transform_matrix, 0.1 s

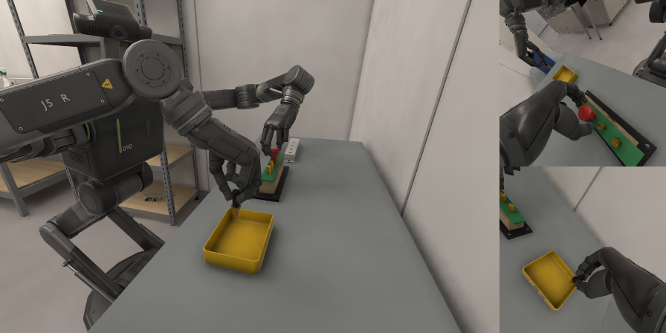R 572 -231 144, 0 0 -100, 90 43 -1, 4, tips 15 37 124, 23 57 125, 6 55 126, -10 43 56, -22 42 51. L 548 103 111, 0 -1 -100, 26 96 -1, 43, tips 15 -17 124, 24 -75 125, 6 -75 125, -10 -41 60, -21 -39 54. Base. Camera 726 -554 351, -33 85 -40, 93 36 0
right matrix: -0.432 0.902 -0.005 0.572 0.902 0.432 -0.005 -0.231 -0.002 -0.006 -1.000 0.144; gripper: 0.004; thumb: 0.015 0.037 0.124; index: 0.023 0.057 0.125; middle: 0.006 0.055 0.126; ring: -0.010 0.043 0.056; little: -0.022 0.042 0.051
left matrix: -0.965 0.264 -0.002 0.548 0.264 0.965 -0.009 0.103 0.000 -0.009 -1.000 0.111; gripper: 0.043; thumb: 0.015 -0.017 0.124; index: 0.024 -0.075 0.125; middle: 0.006 -0.075 0.125; ring: -0.010 -0.041 0.060; little: -0.021 -0.039 0.054
base: 0.000 0.000 0.000

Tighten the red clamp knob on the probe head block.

right matrix: -0.433 0.902 -0.004 0.572 0.902 0.433 -0.004 -0.232 -0.002 -0.006 -1.000 0.144; gripper: 0.000; thumb: 0.014 0.046 0.121; index: 0.022 0.052 0.124; middle: 0.005 0.049 0.123; little: -0.021 0.041 0.052
left matrix: -0.999 0.040 0.001 0.549 0.040 0.999 0.000 0.103 -0.001 0.001 -1.000 0.111; gripper: 0.042; thumb: 0.015 -0.018 0.125; middle: 0.007 -0.075 0.125; ring: -0.010 -0.039 0.064; little: -0.021 -0.039 0.056
